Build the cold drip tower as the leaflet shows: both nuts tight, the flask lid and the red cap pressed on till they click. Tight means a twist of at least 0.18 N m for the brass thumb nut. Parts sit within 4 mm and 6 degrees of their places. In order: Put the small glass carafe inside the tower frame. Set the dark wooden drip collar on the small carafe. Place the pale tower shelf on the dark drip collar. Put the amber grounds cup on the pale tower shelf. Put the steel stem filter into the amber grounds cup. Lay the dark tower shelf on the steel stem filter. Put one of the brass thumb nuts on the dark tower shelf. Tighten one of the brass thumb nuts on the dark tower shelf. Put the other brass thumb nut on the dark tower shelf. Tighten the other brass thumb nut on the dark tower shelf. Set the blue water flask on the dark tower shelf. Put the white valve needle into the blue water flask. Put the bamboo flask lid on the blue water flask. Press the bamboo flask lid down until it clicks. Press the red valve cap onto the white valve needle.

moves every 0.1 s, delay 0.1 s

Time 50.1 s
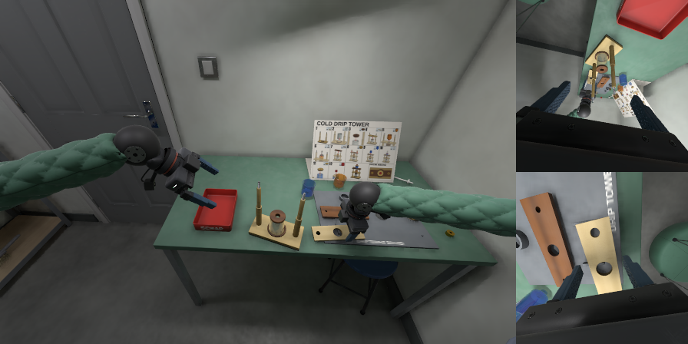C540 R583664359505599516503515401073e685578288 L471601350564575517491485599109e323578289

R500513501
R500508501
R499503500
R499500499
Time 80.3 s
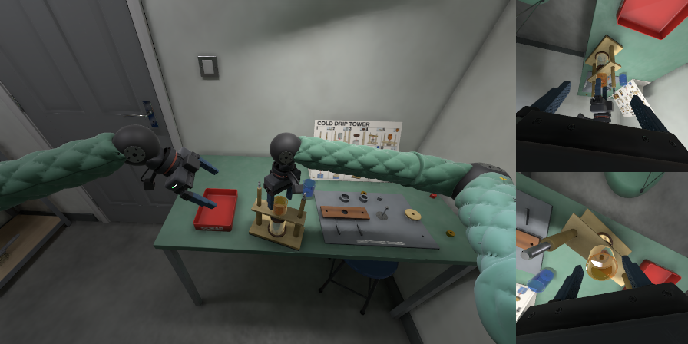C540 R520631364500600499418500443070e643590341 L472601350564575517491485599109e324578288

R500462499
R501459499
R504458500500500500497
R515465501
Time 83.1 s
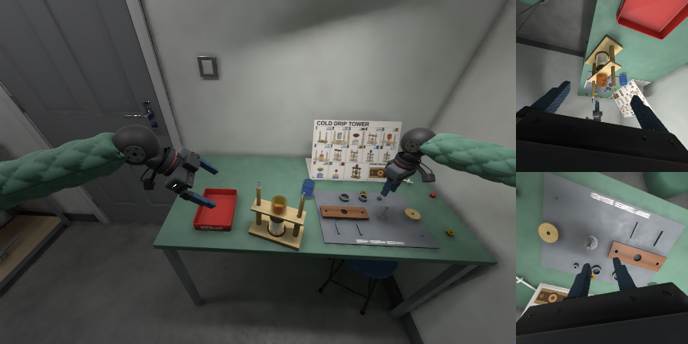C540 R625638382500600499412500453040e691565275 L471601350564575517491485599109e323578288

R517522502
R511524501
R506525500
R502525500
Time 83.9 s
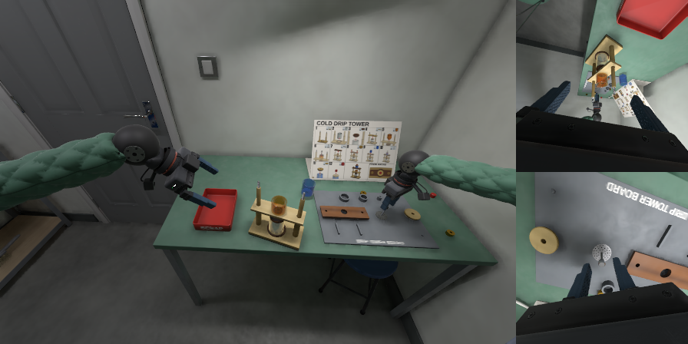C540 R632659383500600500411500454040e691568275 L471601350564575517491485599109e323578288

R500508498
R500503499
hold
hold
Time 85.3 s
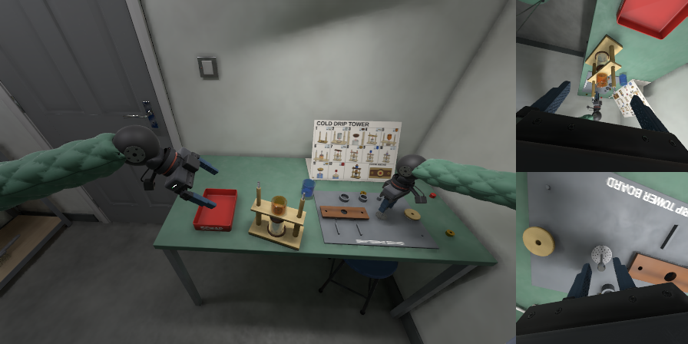C540 R632663383500600500411500454040e690569276 L471601350564575517491485599109e323578288

R500498497
R500499497500500500495
hold
R500498499500500500495
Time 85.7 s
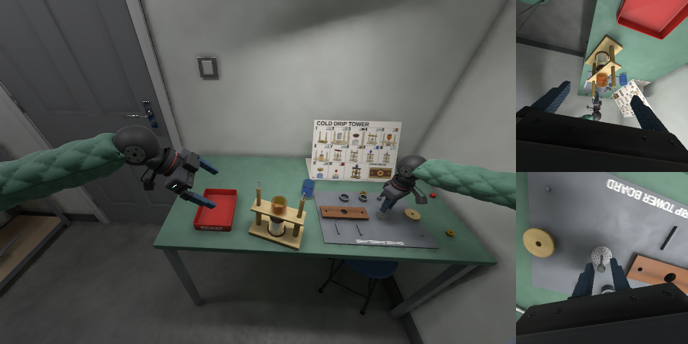C540 R632663382500600500411500454030e690569276 L471601350564575517491485599109e323578288

hold
R499498499500500500495
R499498499
R499498499500500500495
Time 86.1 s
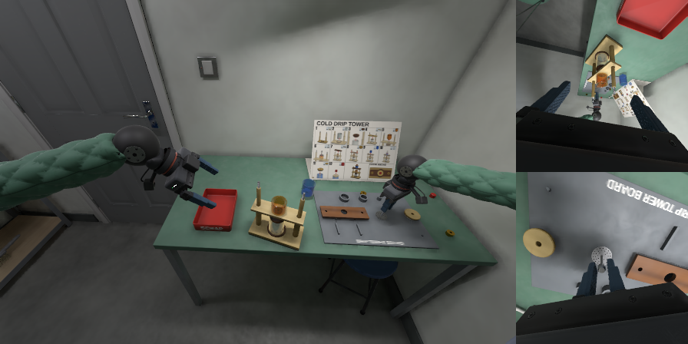C540 R632663382500600500411500454020e690569276 L471601350564575517491485599109e323578288

hold
R500498499500500500495
hold
R499498499500500500497
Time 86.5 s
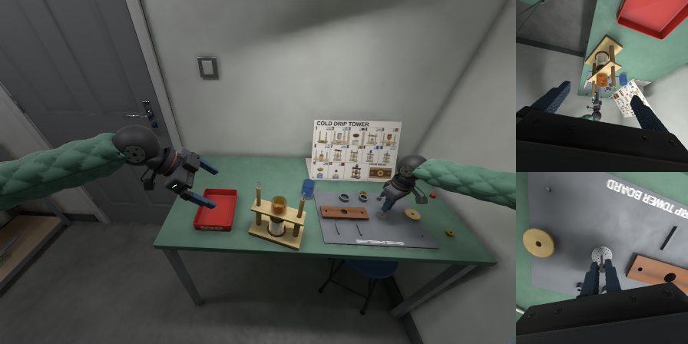C540 R632663382500600500411500454012e690569276 L471601350564575517491485599109e323578288

R499498499
R499498499500500500497
R500498499501500500497
R499498499501500499497
R499498499500500499497
R499498499500500500497
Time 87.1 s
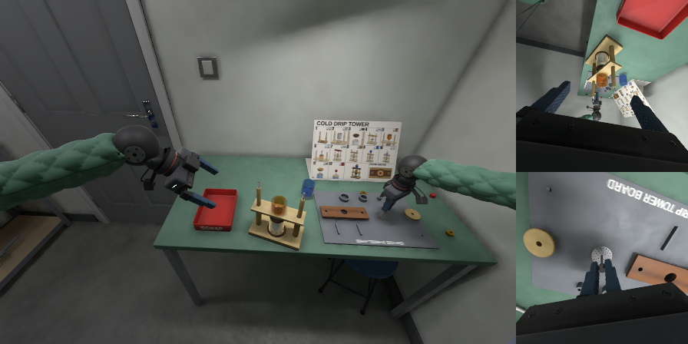C540 R632663382501600500411501454012e690569275 L471601350564575517491485599109e323578288

R500498499500500500497
R500498499500500500497
R499498499500500500497
R499496499500500500497
R498491499500500500497
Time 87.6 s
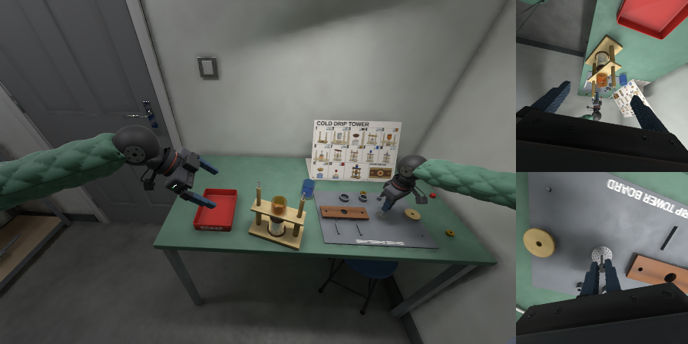C540 R632663382500600500411500454012e690569276 L471601350564575517491485599109e323578288

R498484499500500500497
R497477500500500500497
R496469500500500500497
R494463500500500500497
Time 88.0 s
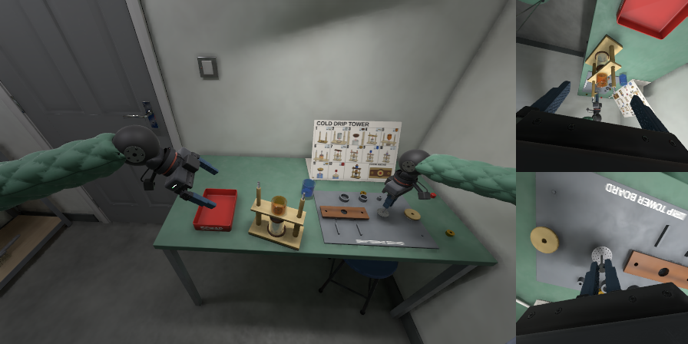C540 R631656383500600500411500454012e691568275 L471601350564575517491485599109e323578288

R492457500500500500497
R490452501500500500497
R485451501500500500497
R481452500500500500497
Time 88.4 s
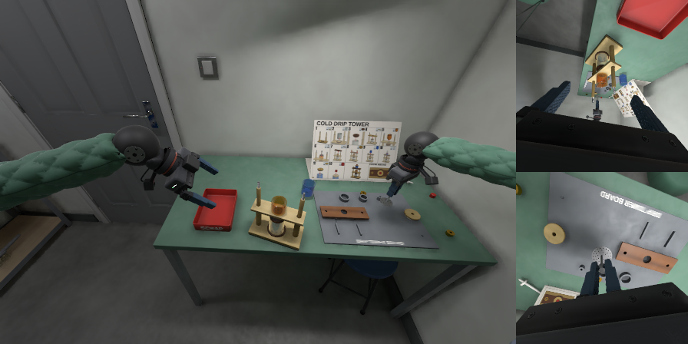C540 R628639383500600500411500454012e691565274 L471601350564575517491485599109e323578288

R474457498500500500497
R469460497500499500497
R464466497500498500497
R459471497500498500497e490505529
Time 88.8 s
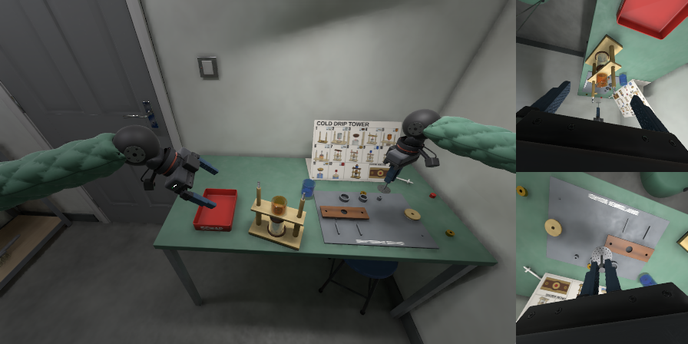C540 R619624383500600500411500454012e690565277 L471601350564575517491485599109e323578288

R454477496500498500497e488504533
R453482495500498500497e487508533
R452487494500497500497e485510535
R451490494500497500497
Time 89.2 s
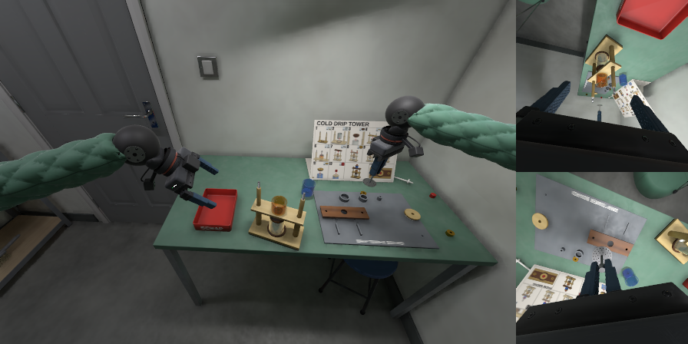C540 R599614381500600500413500451012e687566287 L471602350564575517491485599109e323578288

R451491495500498500497
R451491494500498500497
R450491493500497500497
R450491494500497500497
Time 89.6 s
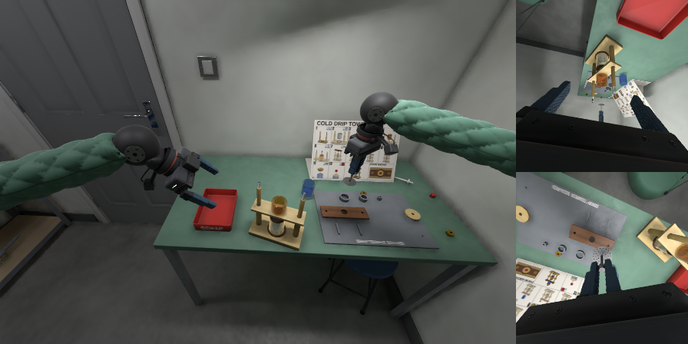C540 R579610379501600500415501447012e680570301 L471601350564575517491485599109e323578288

R452491494500498500497e474507540
R451491493500498501497e473506539
R452492492500498501497e470506539
R450494491500498500497
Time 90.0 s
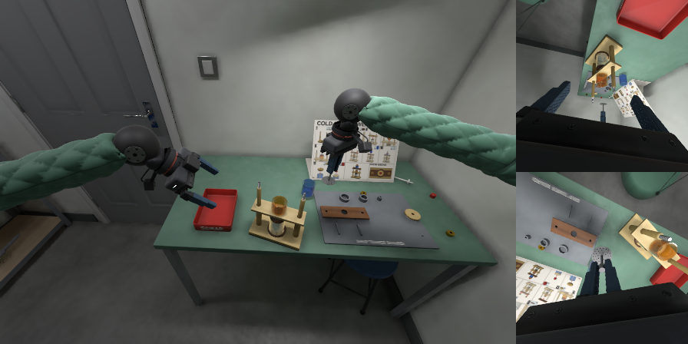C540 R560607377500600500417500445012e671572316 L472601350564575517491485599109e323578288

R452496489500498500497
R453498486500499500505
R456499483
R458500482
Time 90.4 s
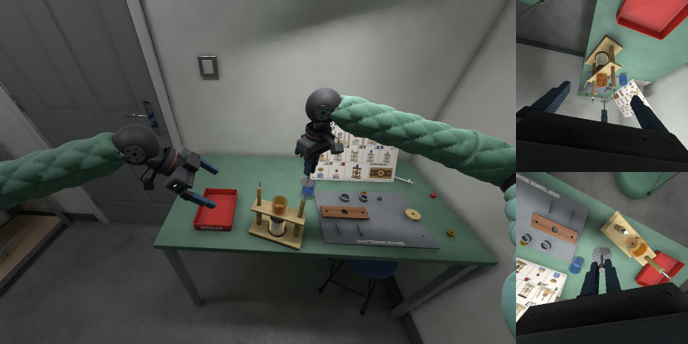C540 R540606372501600500418501443012e659575330 L472601350564575517491485599109e324578288

R462502482500500501500
R467504485e474506521
R474507487
R478510489
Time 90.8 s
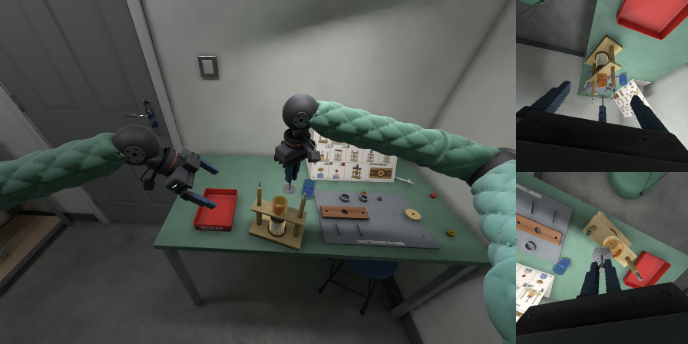C540 R525608366500600500418500443012e647578340 L472601350564575517491485599109e324578288

R485514492
R491515495
R497513498
R500510499
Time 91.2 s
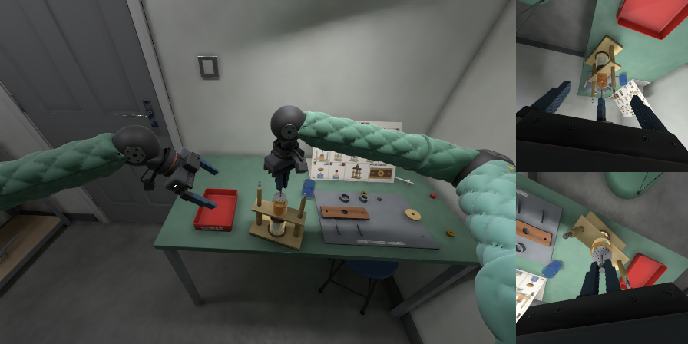C540 R520614363500600500418500443012e642582344 L472601350564575517491485599109e324578288

R501506499
hold
hold
hold
